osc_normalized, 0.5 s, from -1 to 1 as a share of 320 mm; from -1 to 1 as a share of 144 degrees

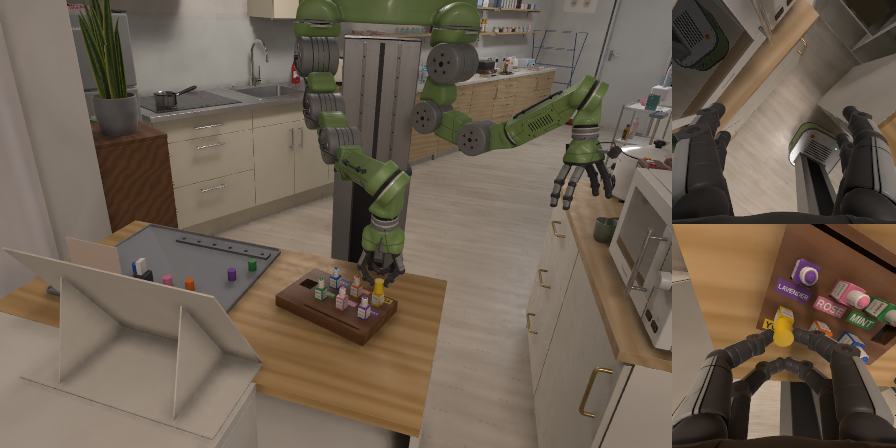R 572 6 100, -17 3 -98, -14 -99 0, 16, tips 18 -16 146, 18 16 146, -18 5 143, -18 -5 143. L 391 510 253, 15 15 -98, 46 -89 -6, 126, tips 18 74 147, 18 -74 147, -18 -74 147, -18 74 147. Base. Camera 1491 -75 672, -90 -3 -43, -5 100 4

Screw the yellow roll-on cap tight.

[0.035, 0.039, -0.001, 0.001, 0.001, -0.407, 0.98, 0.000, 0.000, 0.000, 0.000, 0.000, 0.000, 0.000, 0.000, 0.000, 0.000, 0.000, 0.000, 0.000, 0.000, 0.000, 0.000, 0.000, 0.000, -1.00, 0.000, 0.000, 0.000, 0.000, 0.000, 0.000, 0.000, 0.000, 0.000, 0.000, 0.000, 0.000, 0.000, 0.000, 0.000]
